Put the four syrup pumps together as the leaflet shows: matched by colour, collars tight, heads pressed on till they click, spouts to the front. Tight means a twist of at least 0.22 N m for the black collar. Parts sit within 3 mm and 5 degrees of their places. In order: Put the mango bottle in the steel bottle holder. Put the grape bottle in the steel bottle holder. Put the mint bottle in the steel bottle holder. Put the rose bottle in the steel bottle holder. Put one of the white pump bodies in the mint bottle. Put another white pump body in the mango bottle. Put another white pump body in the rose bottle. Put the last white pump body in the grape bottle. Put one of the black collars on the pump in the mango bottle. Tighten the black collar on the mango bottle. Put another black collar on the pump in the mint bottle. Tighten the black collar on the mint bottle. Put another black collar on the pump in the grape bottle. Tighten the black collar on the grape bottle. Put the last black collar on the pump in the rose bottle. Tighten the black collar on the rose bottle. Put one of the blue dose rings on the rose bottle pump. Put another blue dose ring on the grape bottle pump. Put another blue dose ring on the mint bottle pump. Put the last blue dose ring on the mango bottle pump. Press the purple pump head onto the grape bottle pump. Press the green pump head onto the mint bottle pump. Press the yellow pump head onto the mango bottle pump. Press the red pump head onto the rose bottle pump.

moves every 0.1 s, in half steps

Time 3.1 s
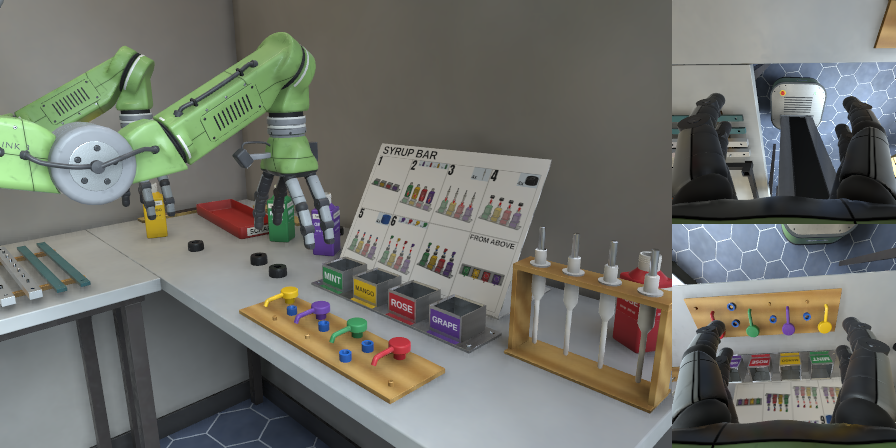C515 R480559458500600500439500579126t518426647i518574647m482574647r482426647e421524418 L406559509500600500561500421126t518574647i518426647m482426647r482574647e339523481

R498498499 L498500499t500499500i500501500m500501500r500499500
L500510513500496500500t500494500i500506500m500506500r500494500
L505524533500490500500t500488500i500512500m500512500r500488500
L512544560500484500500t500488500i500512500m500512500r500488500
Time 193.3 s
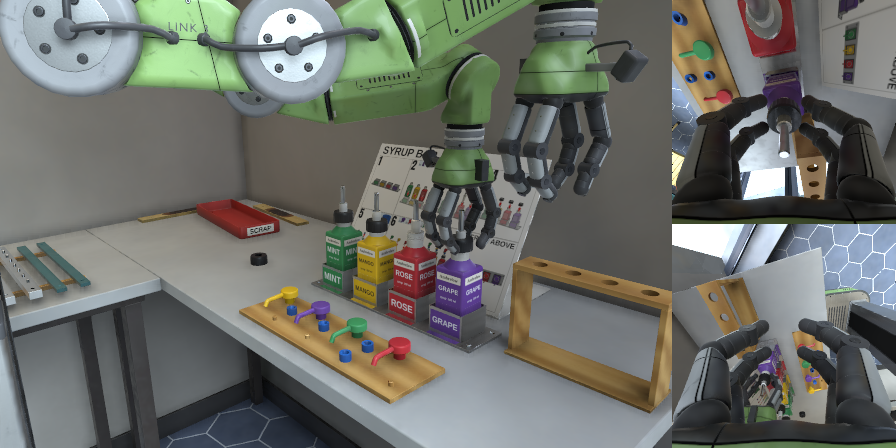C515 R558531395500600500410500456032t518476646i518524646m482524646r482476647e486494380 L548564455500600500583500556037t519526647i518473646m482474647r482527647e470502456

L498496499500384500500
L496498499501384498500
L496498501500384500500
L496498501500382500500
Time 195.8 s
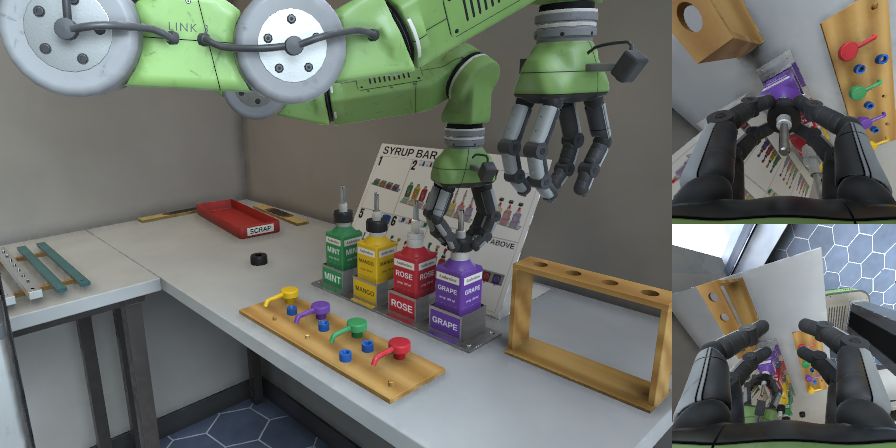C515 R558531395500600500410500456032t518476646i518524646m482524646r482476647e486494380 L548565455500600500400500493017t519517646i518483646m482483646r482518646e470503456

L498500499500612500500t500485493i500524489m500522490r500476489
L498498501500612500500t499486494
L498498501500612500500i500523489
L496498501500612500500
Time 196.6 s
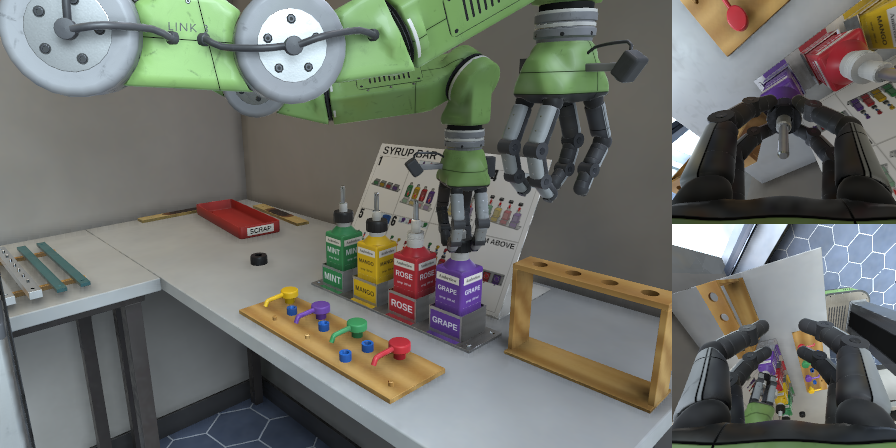C515 R558531395500600500410500456032t518476646i518524646m482524646r482476647e486494380 L548565455500600500493500600014t519515645i518485645m482484645r482517645e470501456

L498498501501610498500e500502500
L498498501501612498500
L496500499500612500500
L496500499500612500500
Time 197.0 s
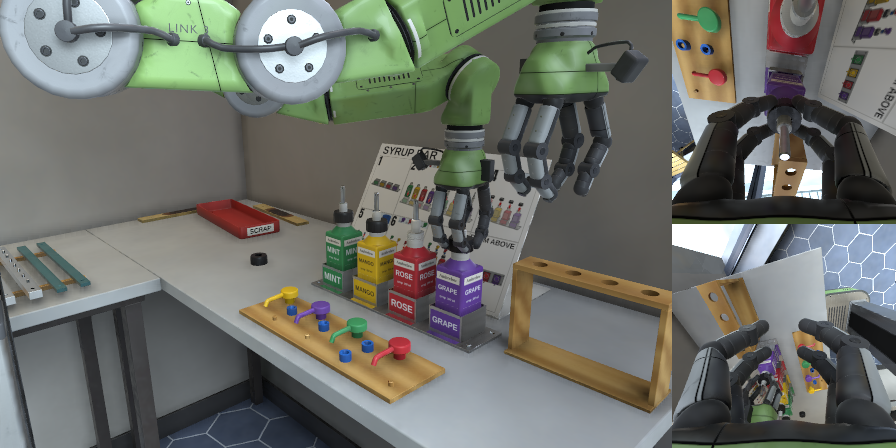C515 R558531395500600500410500456032t518476646i518524646m482524646r482476647e486494380 L548565455500600500577500564014t519515645i518485645m482484645r482517645e470501456

L496498501500612500500
L498498501500612500500
L498498501500612500500
L496498501498612499500
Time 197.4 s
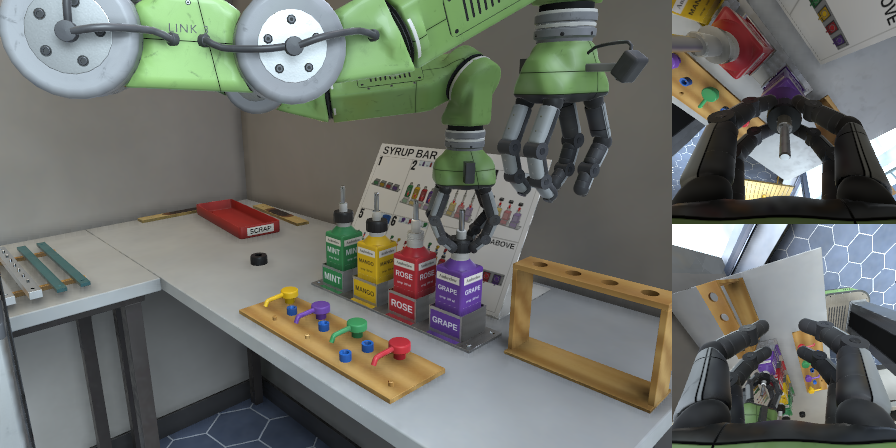C515 R558531395500600500410500456032t518476646i518524646m482524646r482476647e486494380 L548565455499600500599501485014t519515645i518485645m482484645r482517645e471500456

L496500499498610499500
L496498499501610498500
L496498501501612498500
L498498501500612500500
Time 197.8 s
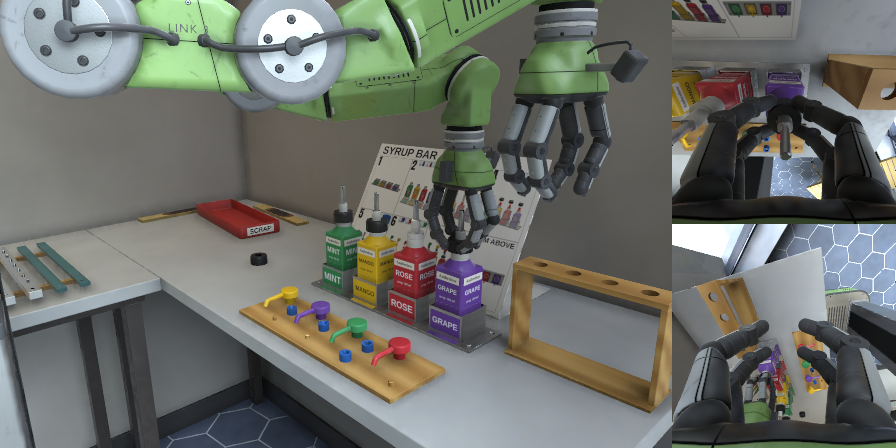C515 R558531395500600500410500456032t518476646i518524646m482524646r482476647e486494380 L548565455500600500555500417014t519515645i518485645m482484645r482517645e470500456

L498498501500612500500
L498498501498612499500
L496498501498610499500
L496498501500610500500
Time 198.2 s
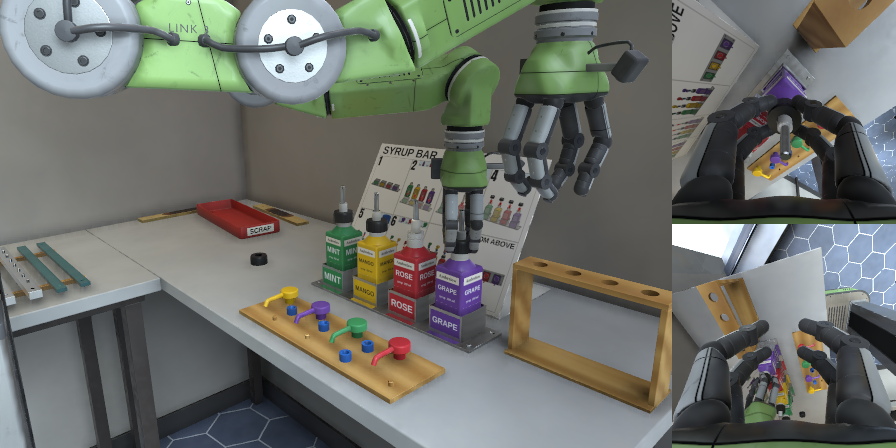C515 R558531395500600500410500456032t518476646i518524646m482524646r482476647e486494380 L548565455500600500485500401014t519515645i518485645m482484645r482517645e470498456

L496498499500602500500
L498498499500560500500
L496498501500520500500
L496498501t499489496i501519492m501516494r501481493
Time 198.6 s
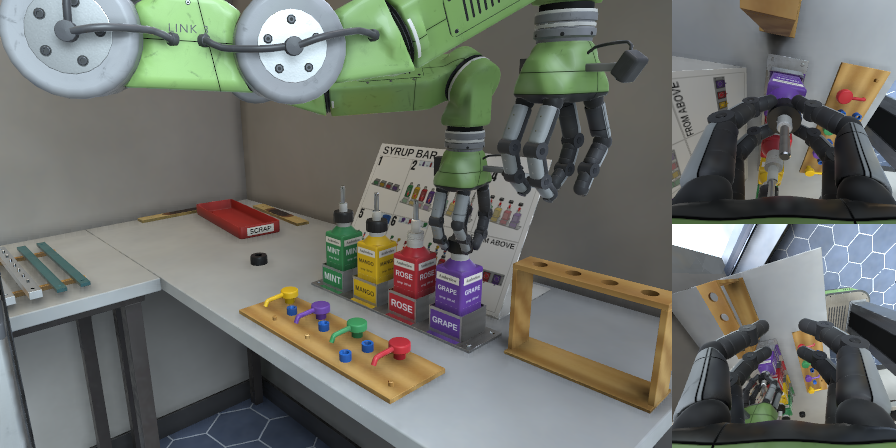C515 R558531395500600500410500456032t518476646i518524646m482524646r482476647e486494380 L548565455500600500433500426014t519515645i518485645m482484645r482517645e471497456

Lt499492497i501516493m501512495r501485494
Lt499494498i501511496m501509497r501489496
L498498501500496500500t500498499i500503499m500503499r500497499
L498498501500494500500t500500499i500499500m500500499r500501500
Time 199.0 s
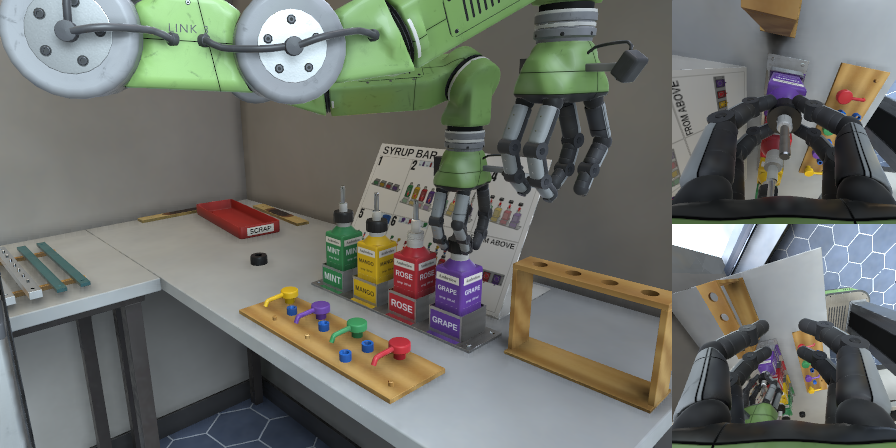C515 R558531395500600500410500456032t518476646i518524646m482524646r482476647e486494380 L548565455500600500434500425017t519517646i518484646m482483645r482518646e471497456

L496498501500492500500t500501500i500499500m500499500
L496498501500488500500t500501500i500499500m500499500r500501500
L496498501500478500500t500502500i500498500m500498500r500502500
L496498501500460500500t500507500i500492500m500494500r500506500
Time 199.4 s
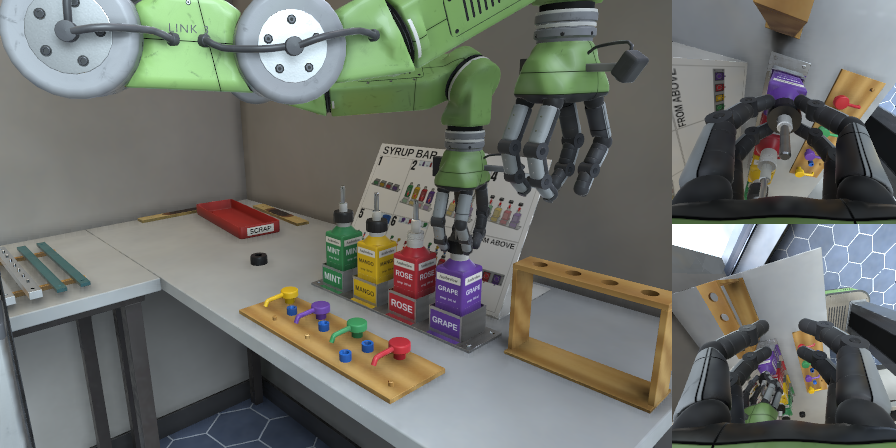C515 R558531395500600500410500456032t518476646i518524646m482524646r482476647e486494380 L548565455500600500445500416021t519519646i518481646m482481646r482520646e471497456

L498498499500426500500t499509500i500491500m500492500r500508500
L498498499501398498500t499507501i500491500m500493501r500508500
L498496501501386498500t499503501i500496501m500496501r500503501
L496498501500382500500i500499501m500499501
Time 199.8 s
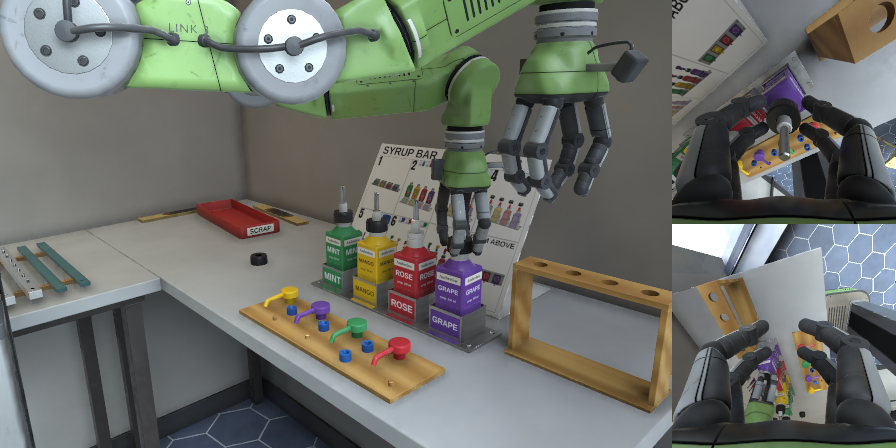C515 R558531395500600500410500456032t518476646i518524646m482524646r482476647e486494380 L548565455500600500518500402038t518527646i518473646m482473646r482527646e470499456

L496496501500382500500
L496498501500382500500i500501500r500499500
L496498501500382500500
L498498501500382500500
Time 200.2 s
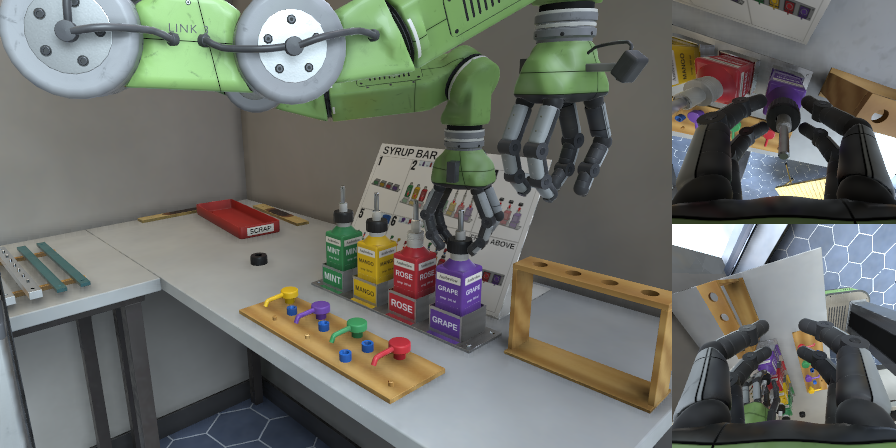C515 R558531395500600500410500456032t518476646i518524646m482524646r482476647e486494380 L548565455500600500588500452037t518526647i518473647m482474647r482526647e470500456

L498498501500384500500
L498496499500382500500
L496498499500382500500
L496498501500382500500
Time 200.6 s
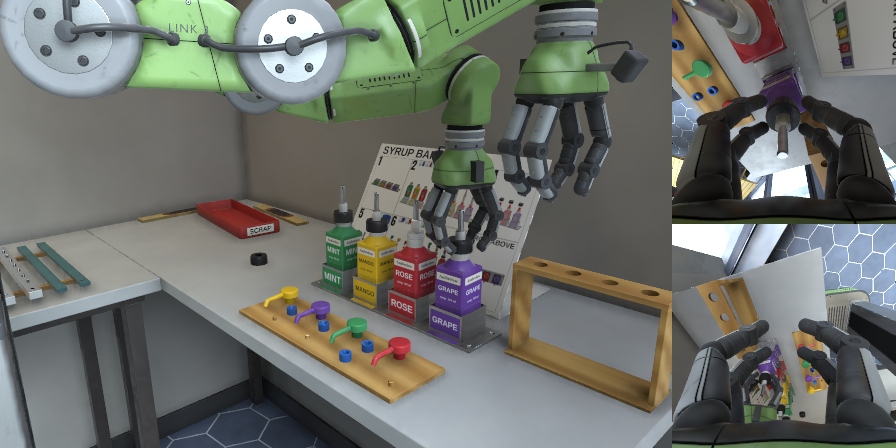C515 R558531395500600500410500456032t518476646i518524646m482524646r482476647e486494380 L548565455500600500593500538037t518526647i518473647m482474647r482526647e470501456

L496498501500382500500
L496498501500382500500
L496498501500382500500
L498496501500382500500
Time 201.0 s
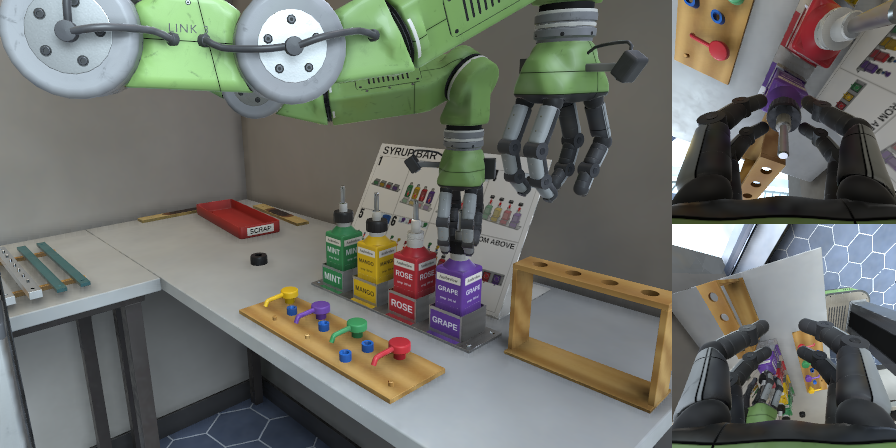C515 R558531395500600500410500456032t518476646i518524646m482524646r482476647e486494380 L548565455500600500529500596037t518526647i518473647m482474647r482526647e470502456

L498496501500382500500
L498498501500382500500
L496500501500384500500
L496498499500384500500
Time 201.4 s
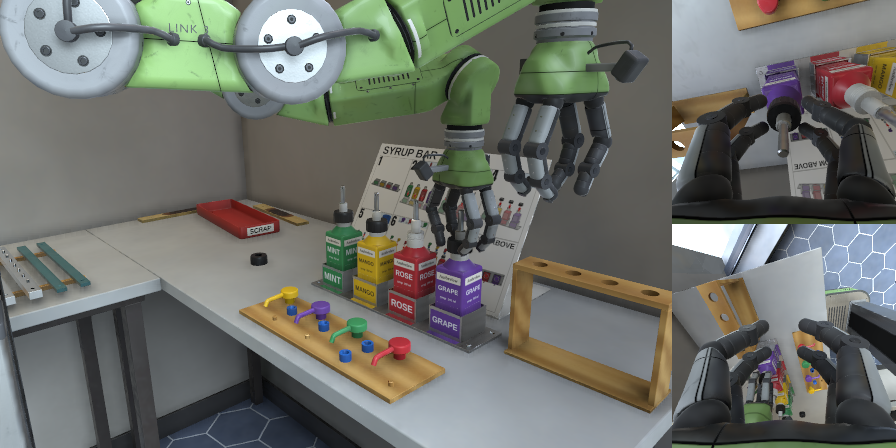C515 R558531395500600500410500456032t518476646i518524646m482524646r482476647e486494380 L548565455500600500454500589037t518526647i518473647m482474647r482526647e470502456

L496496499500382500500
L498496501500382500500
L498498501500384500500
L496498501500384500500
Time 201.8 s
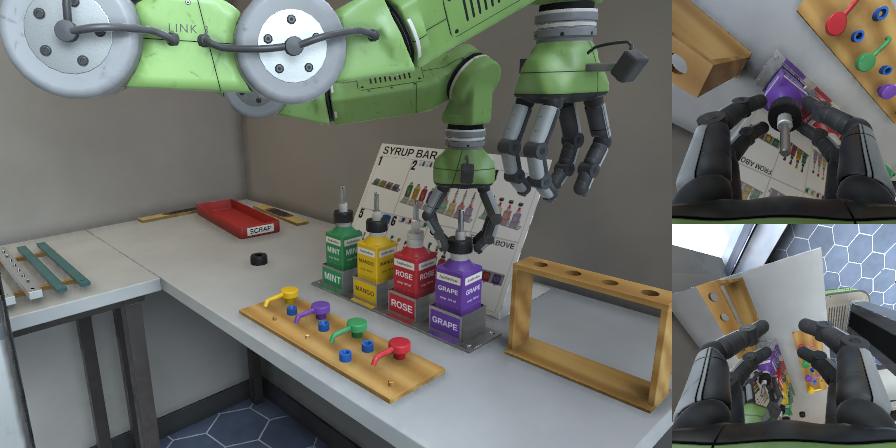C515 R558531395500600500410500456032t518476646i518524646m482524646r482476647e486494380 L548565455500600500402500521037t518526647i518473647m482474647r482526647e471502456

L496498501500382500500
L498496501501392498500
L496498501501436498500
hold
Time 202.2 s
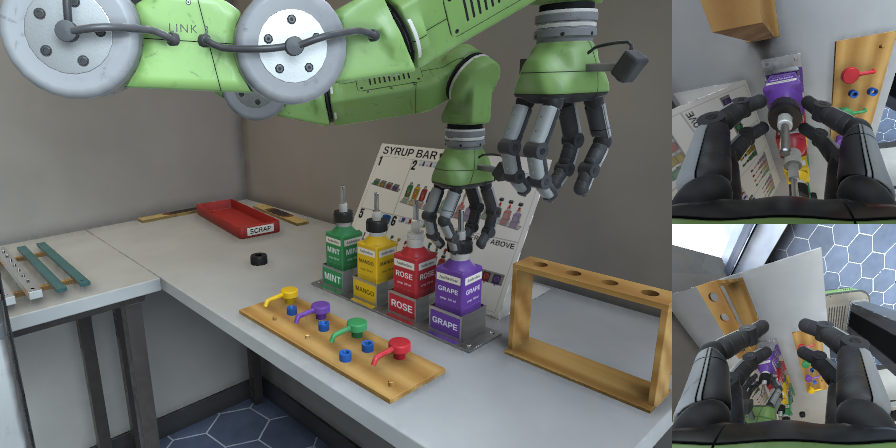C515 R558531395500600500410500456032t518476646i518524646m482524646r482476647e486494380 L548565455500600500413500450037t518526647i518473647m482474647r482526647e470503456

L496498499498498499500
hold
L498498501500500500500
hold
Lt500497500i500504500m500503500r500496500
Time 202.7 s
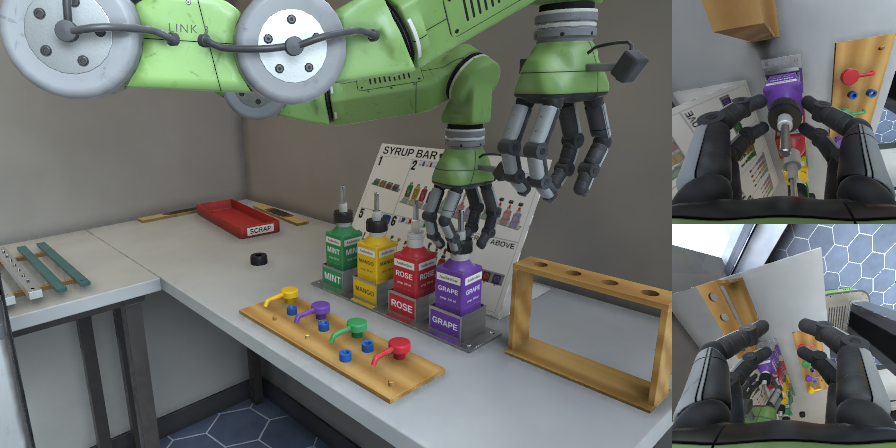C515 R558531395500600500410500456032t518476646i518524646m482524646r482476647e486494380 L548565455500600500413500450037t518526647i518473647m482474647r482526647e470503456

L496498501500504500500t500491500i500505500m500505500r500495500
L496498501500506500500t500495500i500505500m500505500r500495500
L496500501500508500500t500495500i500505500m500505500r500495500
L496500501500518500500t500496500i500505500m500505500r500495500
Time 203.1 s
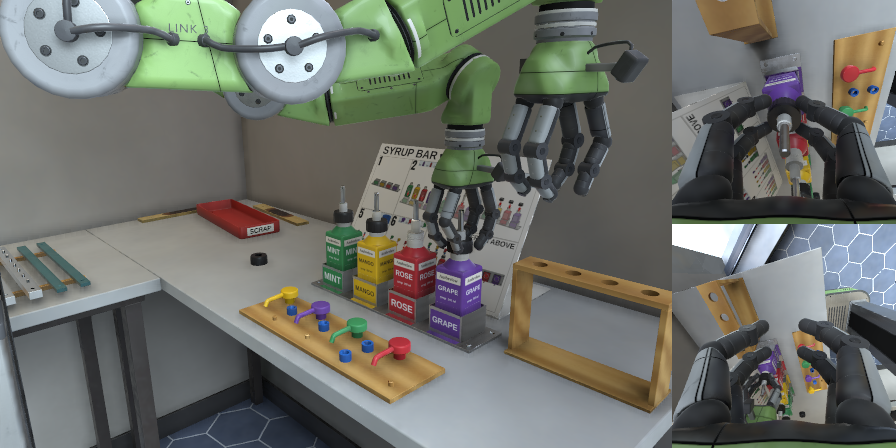C515 R558531395500600500410500456032t518476646i518524646m482524646r482476647e486494380 L548565455500600500411500455024t518520647i518479647m482479647r482521647e470503456

L498502501500556500500t500499500i500502500m500502500r500498500
L498502501500594500500t500489496i500516494m500516494r500483494
L496500501500610500500t500482491i500527487m500527487r500472486
L496500501498610499500t500478489i500530484m500531484r500469483
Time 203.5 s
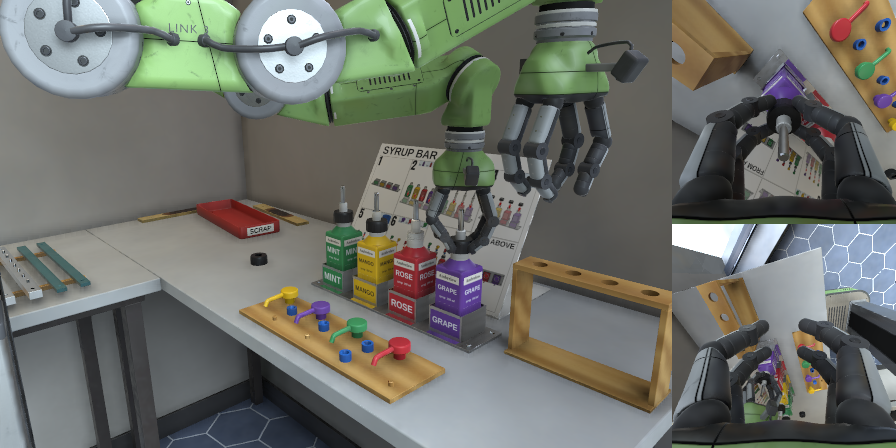C515 R558531395500600500410500456032t518476646i518524646m482524646r482476647e486494380 L548565455499600500401499511016t519516646i518484646m482483646r482517646e470502456

L498500499498612499500t500482492i500526488m500526488r500473487
L498498501501612498500t500484493i500524489m500524489r500475489
L496498501501612498500t499485493r500476489
L496498501500612500500
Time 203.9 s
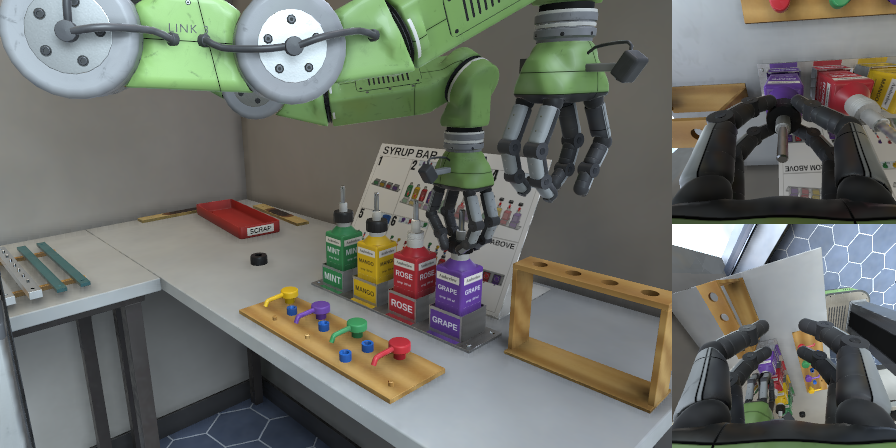C515 R558531395500600500410500456032t518476646i518524646m482524646r482476647e486494380 L548566455500600500442500582014t519515645i518484645m482484645r482516645e470502456

L498498501500612500500t499486494i500523490m500523490
L498498501500612500500
L496498501500612500500
L496498499500612500500
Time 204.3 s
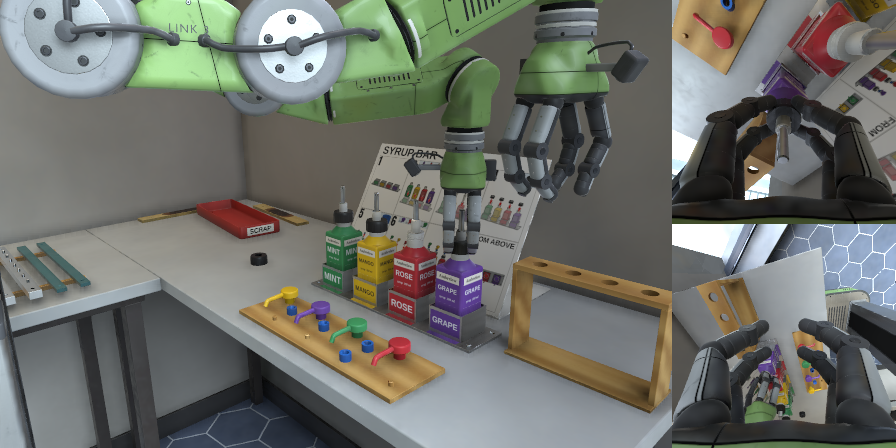C515 R558531395500600500410500456032t518476646i518524646m482524646r482476647e486494380 L548566455500600500533500594015t519515645i518484645m482484645r482516645e470501456

L498498499500612500500i500522490m500522490r500477490
L498498501500612500500
L496498501501612498500t499486494e498502499
L496498501501612498500
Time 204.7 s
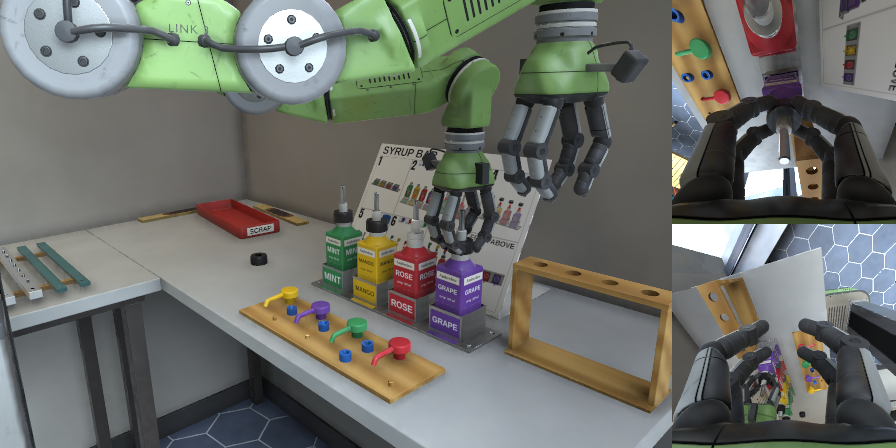C515 R558531395500600500410500456032t518476646i518524646m482524646r482476647e486494380 L548566455500600500592500538015t519515645i518484645m482484645r482517645e470501456

L496498501500612500500r501478490
L498498499500612500500r501478490
L498498499500612500500
L496498501500612500500
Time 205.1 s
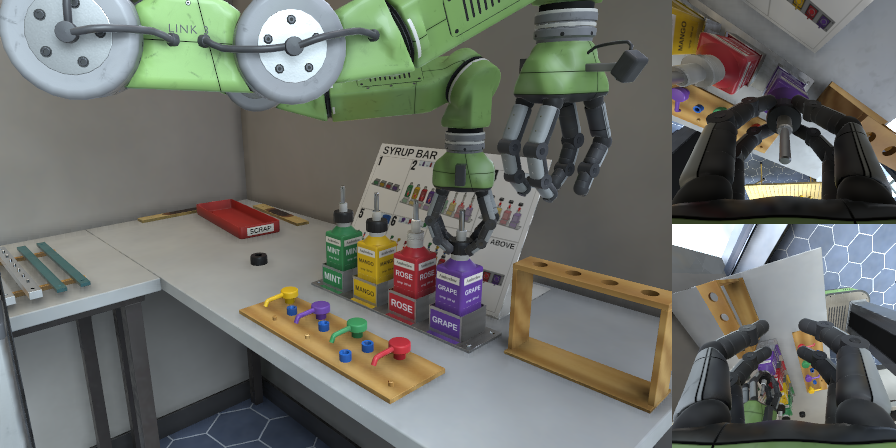C515 R558531395500600500410500456032t518476646i518524646m482524646r482476647e486494380 L548566455500600500590500456015t519515645i518484645m482484645r482517645e471500456

L496498501500612500500t499487494i501521491m501521491r501478490
L496498501498612499500e500498500
L496498501498612499500
L498498501500612500500
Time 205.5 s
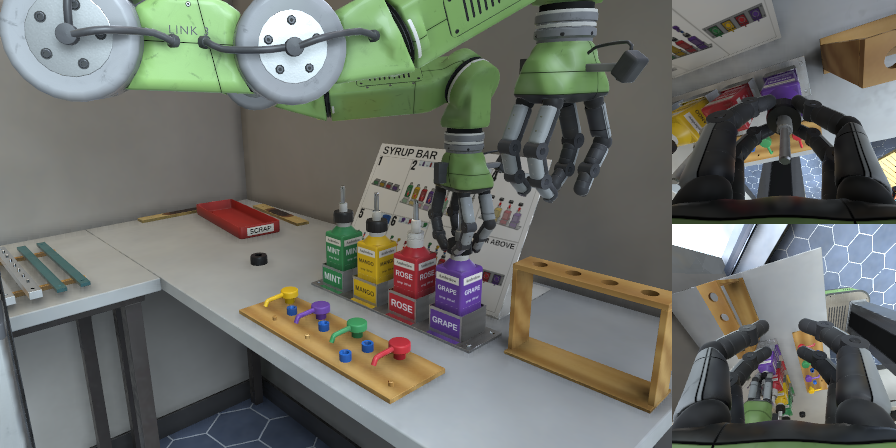C515 R558531395500600500410500456032t518476646i518524646m482524646r482476647e486494380 L548566455500600500527500404015t519515645i518484645m482484645r482517645e470499456

L498498501500612500500
L498498499500612500500
L496498501500612500500t499486494i501522490m501522490r501478490
L496498501498602499500
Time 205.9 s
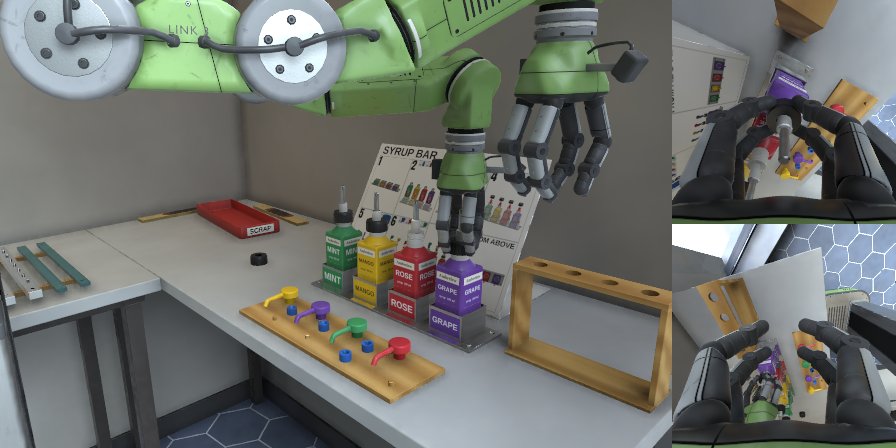C515 R558531395500600500410500456032t518476646i518524646m482524646r482476647e486494380 L548566455500600500456500410015t519515645i518484645m482484645r482517645e471497456

L496498501498562499500
Li501521490m501521490r501478490
Li501521490m501521490r501478490
Li501521491m501521491r501478490
Li501521491m501521491r501478490
Lt499487494i501520491m501521491r501478490
Lt499494497i501510496m501510496r501489496
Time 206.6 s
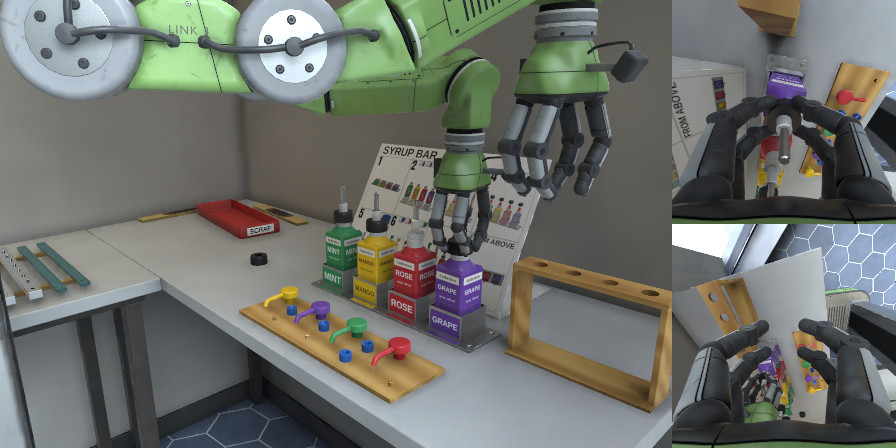C515 R558531395500600500410500456032t518476646i518524646m482524646r482476647e486494380 L548566455500600500433500426015t519515645i518484645m482484645r482517645e471496456

L498498501500496500500t500501500i500500501m500500501r500500501
L498498501500492500500i500499500m500499500r500501500
L496496501501492498500t500501500i500499500m500499500r500501500
L496498501501484498500t500501500i500498499m500498499r500502499
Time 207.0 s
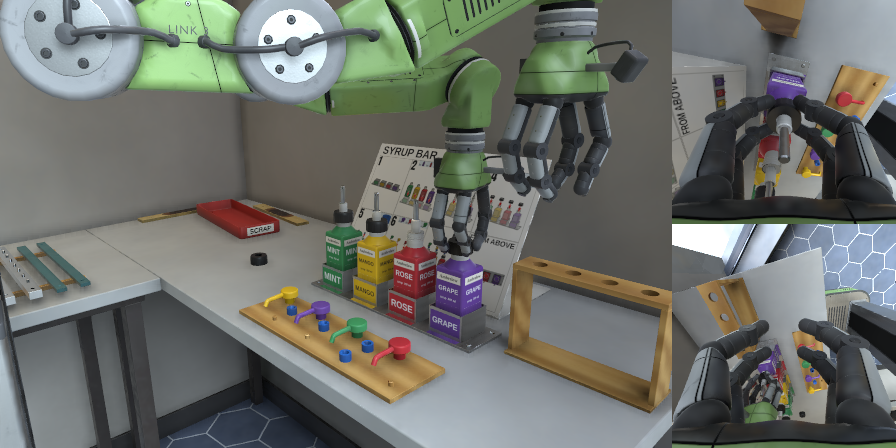C515 R558531395500600500410500456032t518476646i518524646m482524646r482476647e486494380 L548566455500600500436500423019t519517645i518482646m482482646r482519646e471497456

L496498501500472500500t500503500i500497500m500497500r500503500
L498496501500444500500t500508500i500492500m500493500r500507500
L498496501500410500500t499509501i500492501m500492501r500507501
L496498501500390500500t499506501i500495501m500495501
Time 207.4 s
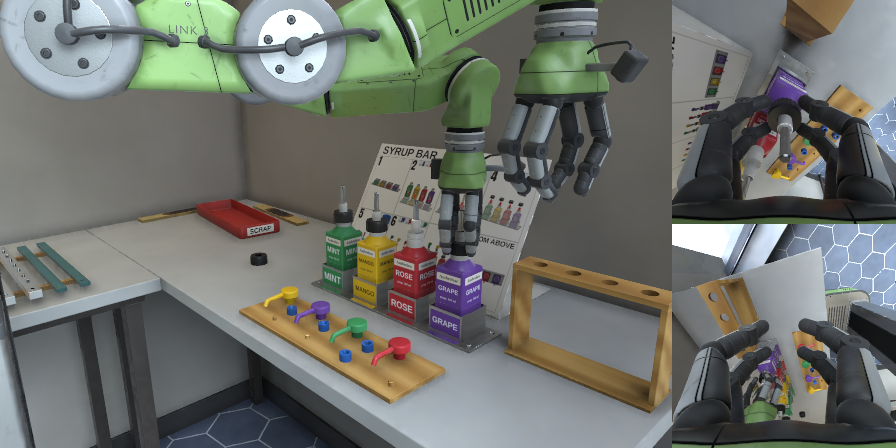C515 R558531395500600500410500456032t518476646i518524646m482524646r482476647e486494380 L548566455500600500474500403032t519524646i518476646m482476646r482524646e471497456

L496498499500386500500
L496498499500384500500r500501500
L496498501500384500500
L498496501500384500500
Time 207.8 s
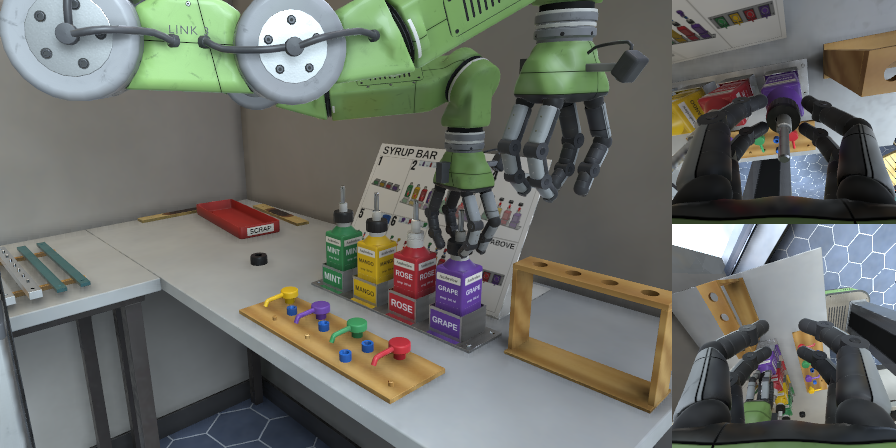C515 R558531395500600500410500456032t518476646i518524646m482524646r482476647e486494380 L548566455500600500557500418036t518527647i518474647m482473647r482527647e470499456

L498498501500384500500
L496498501502384501500
L496498501502384501500
L498496499501384498500
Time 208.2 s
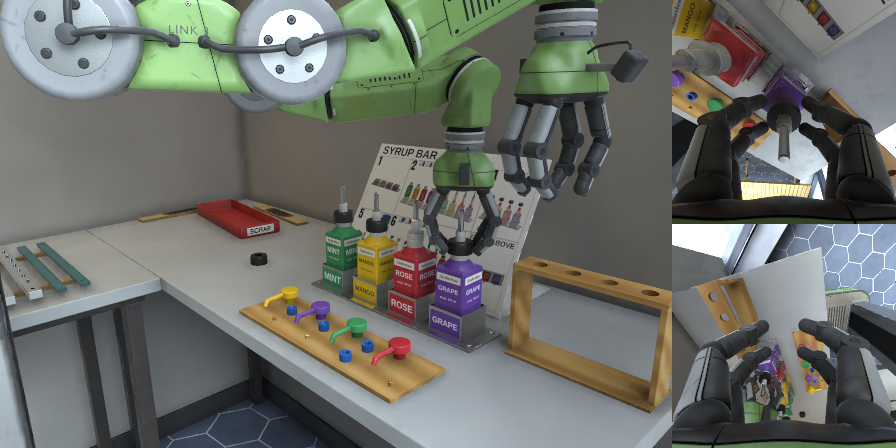C515 R558531395500600500410500456032t518476646i518524646m482524646r482476647e486494380 L548566455500600500600500491036t518527647i518474647m482474647r482527647e471500456

L496496499501382498500
L496498501500384500500
L498498501500386500500
L496498501500414500500
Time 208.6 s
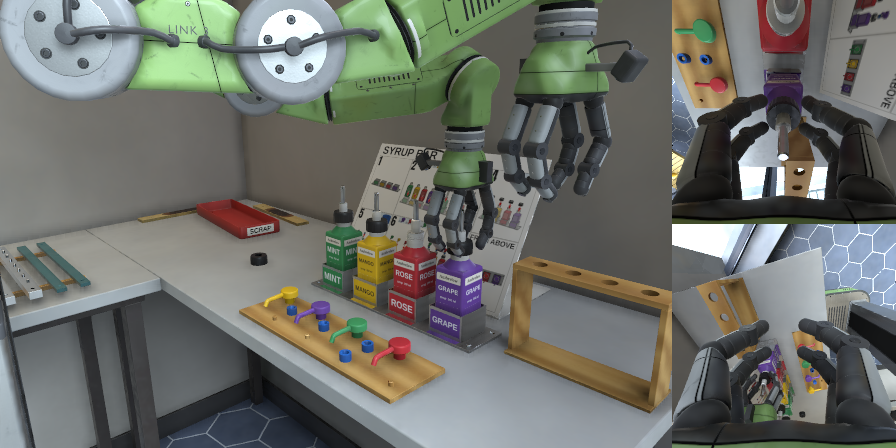C515 R558531395500600500410500456032t518476646i518524646m482524646r482476647e486494380 L548565455500600500571500571036t518527647i518474647m482474647r482527647e470502456

L496498501500460500500
hold
hold
hold
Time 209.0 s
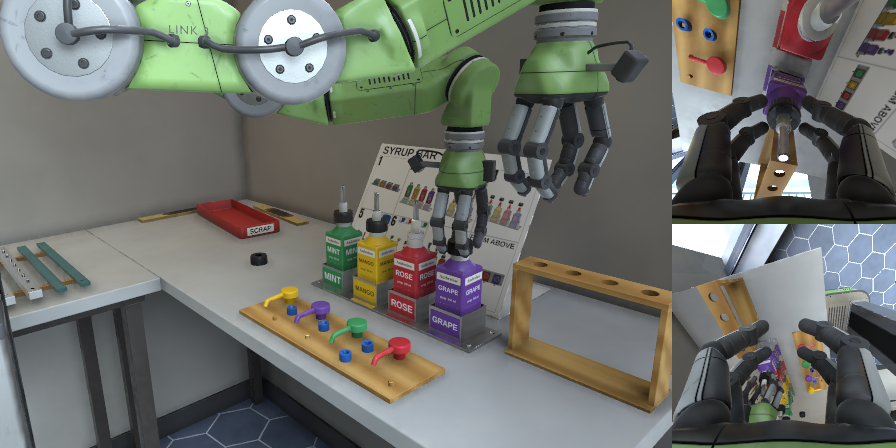C515 R558531395500600500410500456032t518476646i518524646m482524646r482476647e486494380 L548565455500600500557500582036t518527647i518474647m482474647r482527647e470502456

L498498501500504500500t500494500i500505500m500505500r500494500
L498498501500506500500t500490500r500490500
L496498499500508500500t500495500i500505500m500505500r500495500
L496500499500516500500t500495500i500505500m500505500r500495500
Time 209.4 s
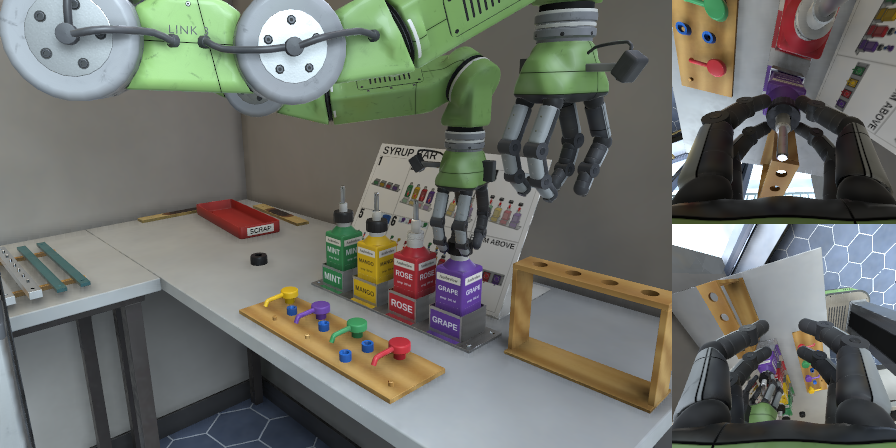C515 R558531395500600500410500456032t518476646i518524646m482524646r482476647e486494380 L548565455500600500559500581026t518520647i518478647m482477647r482521647e470501456

L496502501500546500500i500505500m500505500r500497500
L498502501498580499500t500496499i500506498m500506498r500493498
L496502501498596499500t500487495i500518493m500518493r500481493
L496502501500598500500t500479490i500529486m500528486r500470485
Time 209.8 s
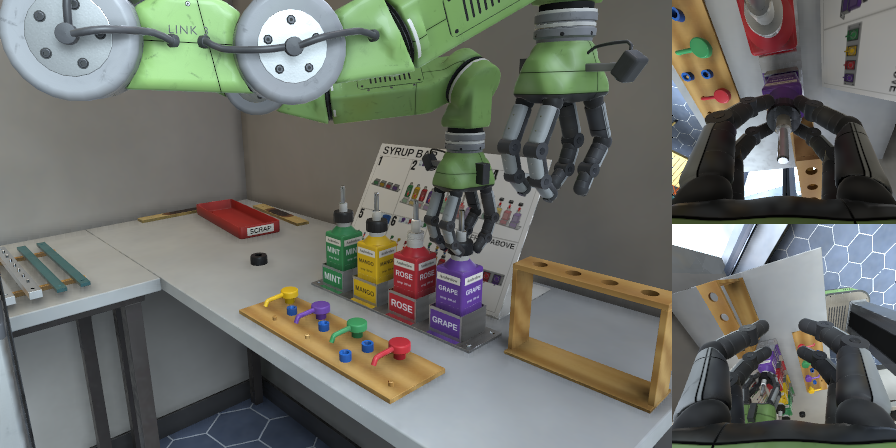C515 R558531395500600500410500456032t518476646i518524646m482524646r482476647e486494380 L548566455500600500591500540019t518517646i518482646m482482646r482517646e471501456

L496500501500598500500t500481491i500527487m500527487r500472486
L496500499500598500500t500485493i500524489m500523490r500476489
L498498501501598498500t499487494i500522490m500521491r500478490
L496498501499594498500i500521491m500520492r500479491
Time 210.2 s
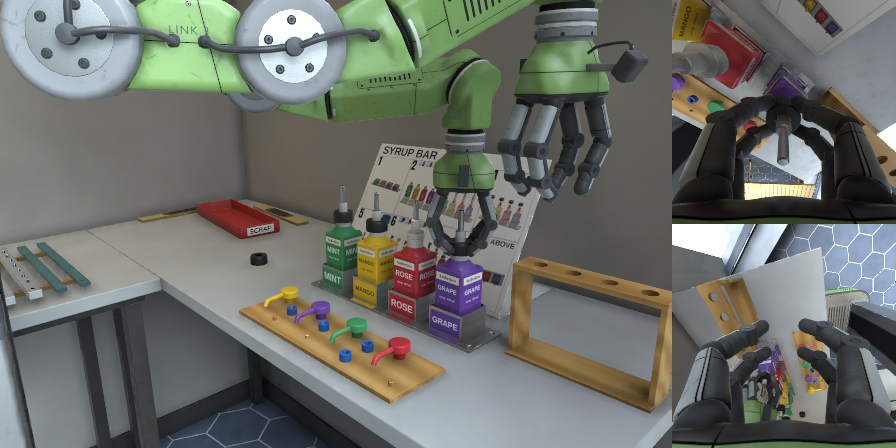C515 R558531395500600500410500456032t518476646i518524646m482524646r482476647e486494380 L548566455499600500597501477016t519515645i518483646m482483645r482516646e470500456

L496498501498576499500t499488495i500520491
L498498501500558500500m500519492r500480491
L498498501500548500500t499491496i500516493m500516494r500483493
L496498499500546500500t499493498i500513496m500512496r500487495
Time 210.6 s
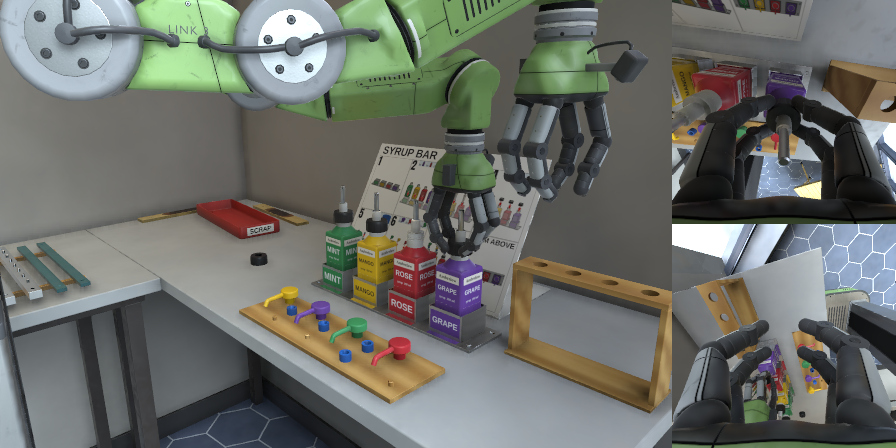C515 R558531395500600500410500456032t518476646i518524646m482524646r482476647e486494380 L548566455500600500569500427016t519515645i518483646m482483645r482516646e471499456

L496498501500544500500t499493497i500513495
L498498501500546500500i500514495r500486494
L498498501500546500500t499491496i500516493m500515494r500483493
L498498501501544498500t499489496i500518493m500517493r500481492
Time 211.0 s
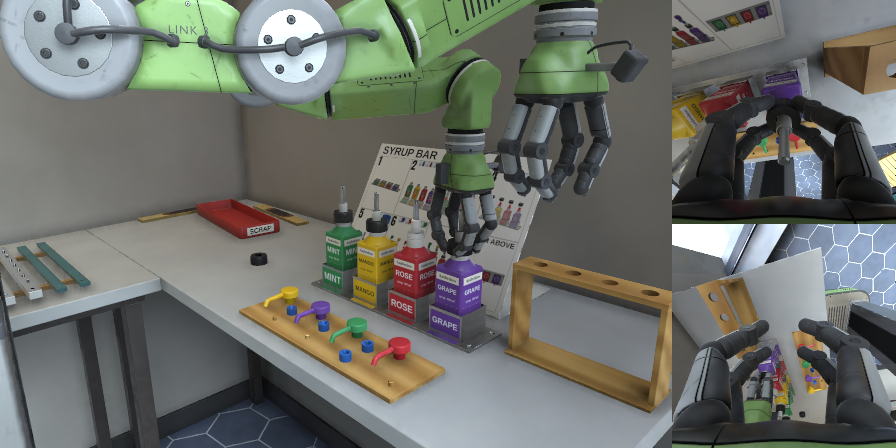C515 R558531395500600500410500456032t518476646i518524646m482524646r482476647e486494380 L548566455499600500541500409017t519515645i518482646m482483646r482517646e471498456

L498498501499534498500t499488495i500521491m500519492r500478490
L498498501500496500500t499488495
hold
Lt499487494m500518492r500480491
